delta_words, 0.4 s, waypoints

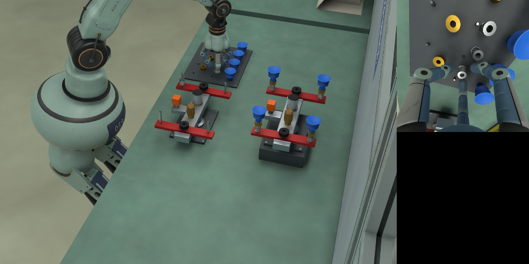R 57 1195 1710, 0 100 0, 89 0 -45, 34, tips 0 -25 146, 22 12 146, -22 13 147. Base. Camera 1230, -1 66 75, 100 1 0

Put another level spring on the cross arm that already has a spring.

R down 4 tipaway 0 close 2t500502500i498499500m502498500 B500500500
